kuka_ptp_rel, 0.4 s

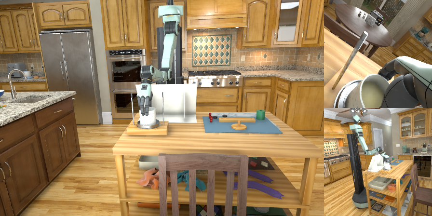R joints 25 24 84 6 -71 -10, 688 -242 135, -1 -1 -100, 96 -26 0, 93, tips 21 1 149, 31 114 150, 8 113 150, -14 52 68. Torso joints 842. Base. Camera 1943 -246 496, -96 7 -27, 9 100 -3

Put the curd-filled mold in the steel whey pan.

PTP_REL {A1 -0.02, A2 0.05, A3 -0.11, A4 -0.02, A5 0.04, A6 0.01}
GRIP(106.5)
SET_thumb({thumb_x -0.4, thumb_y -10.9, thumb_z -0.4})
SET_index({index_x -1.1, index_y 7.0, index_z 0.3})
SET_middle({middle_x -0.9, middle_y 9.0, middle_z 0.0})
SET_ring({ring_x 0.0, ring_y -1.6, ring_z 3.0})
